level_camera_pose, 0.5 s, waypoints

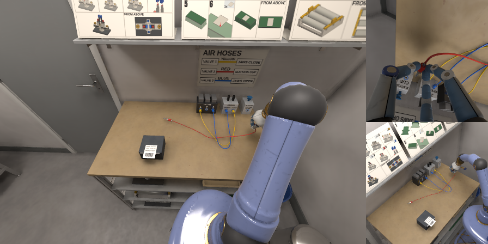R 404 596 533, 1 93 37, -99 -4 13, 7, tips 0 -23 146, 5 1 147, -6 1 147. Base. Camera 695, 0 73 68, 100 0 0
R601649383501593537401496513007t500500500i500500500m500500500 B500500500

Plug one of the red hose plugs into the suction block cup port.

R601649383502593537401497513011t500509496i483492489m516493490 B500461499
